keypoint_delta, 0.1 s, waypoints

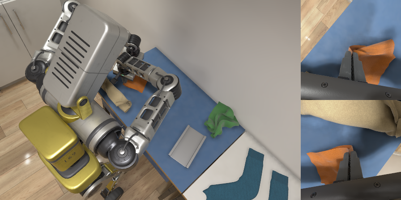R -39 932 689, 0 98 19, -94 -6 33, 2. L -3 913 789, 0 98 18, 94 6 -33, 2. Base. Camera 1789, 9 85 52, 99 -11 0

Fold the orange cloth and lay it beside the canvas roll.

R489515517491502494499502491 L486524518492500497500501494 B500500500
